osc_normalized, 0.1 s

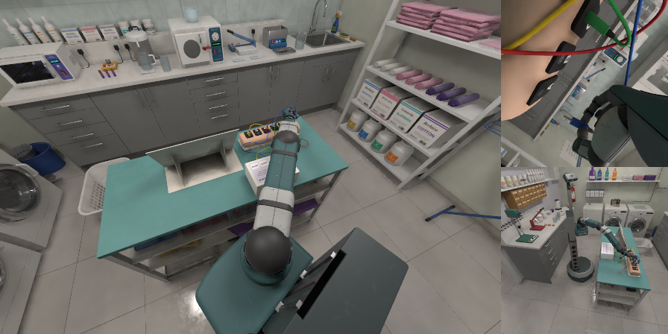R 509 -759 168, -8 -99 -13, 100 -8 2, 0, tips 17 35 106, 20 55 108, 7 45 63. Base. Head -44 50. Camera -5 120 815, 46 -44 -77, -69 -72 0

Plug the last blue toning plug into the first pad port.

[0.003, 0.003, -0.041, -0.010, -0.051, -0.002, 1.00, 0.000, 0.000, 0.000, 0.000, 0.000, 0.000, 0.000, 0.000, 0.000, 0.000, 0.000, 0.000, 0.000, 0.000]
